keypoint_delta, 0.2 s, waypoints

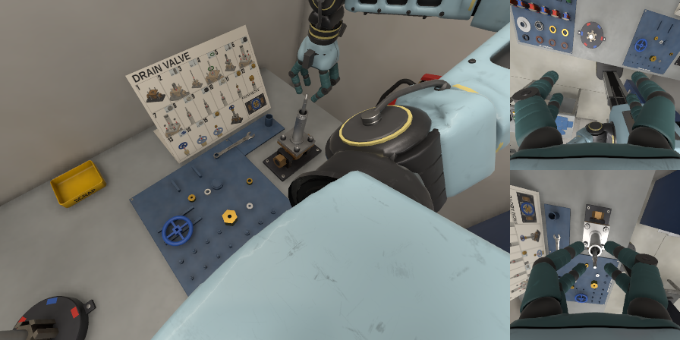R 141 395 487, 4 100 5, 76 0 -65, 26, tips 19 -22 131, 19 21 131, -19 22 131, -19 -22 131. L -417 88 -49, 0 100 0, 61 0 79, 100, tips 19 58 131, 19 -58 131, -19 -58 131, -19 58 131. Base. Head -52 58. Camera 669, 0 85 53, 100 0 0

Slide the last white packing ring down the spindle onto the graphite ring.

R491466495496500501505500498t500500500i500501500m500500500r500500500 L500500500497500497502500504t500500500i500500500m500500500r500500500
